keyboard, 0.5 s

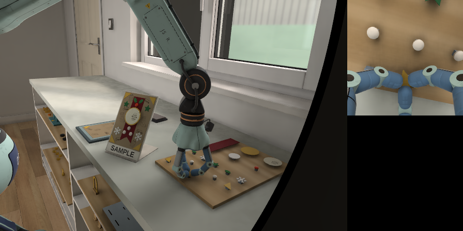R 55 357 587, 0 100 0, 36 0 -93, 9, tips 0 -12 132, 12 6 133, -10 6 132. Base. Camera 373, 1 31 95, 100 -4 0

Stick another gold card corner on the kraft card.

> d1 r2 x4
